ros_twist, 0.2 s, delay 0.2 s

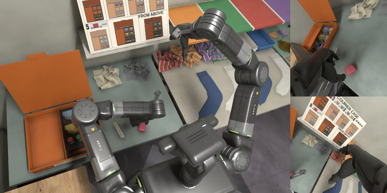R 471 -152 1306, 0 0 -100, 100 0 0, 96, tips 15 -12 123, 21 106 124, 4 106 125, -13 107 122, -28 104 102. L 377 26 902, -9 -13 -99, -55 -82 16, 36, tips 15 -11 124, 15 -82 125, 7 -44 74, -10 -40 66, -21 -39 60. Base. Camera -23 215 1901, 46 -23 -86, -34 -94 7

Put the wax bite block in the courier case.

right_twist: {linear: {x: 0.000, y: 0.000, z: 0.000}, angular: {x: 0.00, y: 0.00, z: 0.00}}
right_gripper: {position: 0.096}
right_thumb: {thumb_x: 0.000, thumb_y: 0.000, thumb_z: 0.000}
right_index: {index_x: 0.000, index_y: 0.000, index_z: 0.000}
right_middle: {middle_x: 0.000, middle_y: 0.000, middle_z: 0.000}
right_ring: {ring_x: 0.000, ring_y: 0.000, ring_z: 0.000}
right_little: {little_x: 0.000, little_y: 0.000, little_z: 0.000}
left_twist: {linear: {x: -0.005, y: -0.017, z: -0.028}, angular: {x: -0.01, y: 0.02, z: 0.07}}
left_gripper: {position: 0.036}
left_thumb: {thumb_x: 0.000, thumb_y: 0.000, thumb_z: 0.000}
left_index: {index_x: 0.000, index_y: 0.000, index_z: 0.000}
left_middle: {middle_x: 0.000, middle_y: 0.000, middle_z: 0.000}
left_ring: {ring_x: 0.000, ring_y: 0.000, ring_z: 0.000}
left_little: {little_x: 0.000, little_y: 0.000, little_z: 0.000}
cmd_vel: {linear: {x: 0.000, y: 0.000}, angular: {z: 0.00}}
